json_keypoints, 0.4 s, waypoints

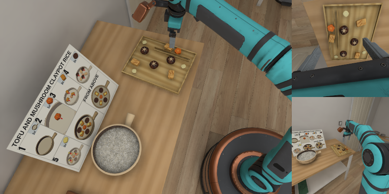R 613 -402 186, 2 1 -100, 0 100 1, 110. Camera 528 192 898, 17 -37 -91, -97 -25 -8
{"arm": {"points": [610.3, -402.5, 305.7, 613.2, -466.8, 185.4, 612.8, -336.8, 186.1]}}

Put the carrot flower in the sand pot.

{"arm": {"points": [607.5, -411.0, 303.2, 608.0, -476.1, 183.3, 607.9, -346.1, 183.1]}}
